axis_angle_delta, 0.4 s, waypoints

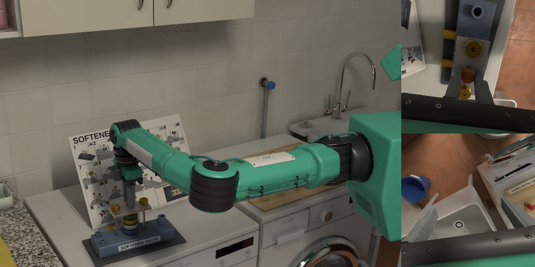R 461 -332 216, 0 0 -100, 0 100 0, 110. L 264 766 153, 1 -1 -100, -98 -22 -1, 21. Base. Camera -1030 911 869, 90 -25 -37, -26 -97 2

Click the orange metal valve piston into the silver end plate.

right position: 0.0 0.0 0.0; rotation: 0.60 -0.80 -0.01 0.1
left position: -0.1 0.0 0.0; rotation: 0.22 -0.16 0.96 0.1; gripper: 3.6
base: 0.0 0.0 0.0
